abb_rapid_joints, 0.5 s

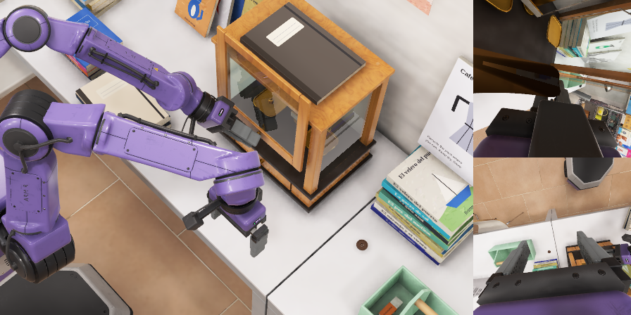R joints 166 -14 -53 105 47 -93 -28, 352 -472 425, 0 0 -100, 0 100 0, 94. L joints 104 -14 50 60 -24 -6 48, 602 -250 200, 40 -75 -53, 1 -58 82, 17. Torso joints 730. Camera -64 -925 1725, 34 37 -86, 73 -68 -1
T_ROB_R: MoveAbsJ [166.2,-13.7,-52.7,105.5,47.1,-92.7,-28.2], vmax, fine, tool0;
T_ROB_R: g_MoveTo 94.0;
T_ROB_L: MoveAbsJ [103.9,-13.8,49.6,60.1,-24.1,-5.8,48.1], vmax, fine, tool0;
T_ROB_L: g_MoveTo 17.5;
Set_torso [729.7];

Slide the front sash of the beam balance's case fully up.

T_ROB_R: MoveAbsJ [166.4,-14.0,-52.7,105.8,47.1,-92.6,-28.2], vmax, fine, tool0;
T_ROB_L: MoveAbsJ [117.0,-11.3,52.9,63.9,-22.5,-13.8,57.5], vmax, fine, tool0;
T_ROB_L: g_MoveTo 10.0;
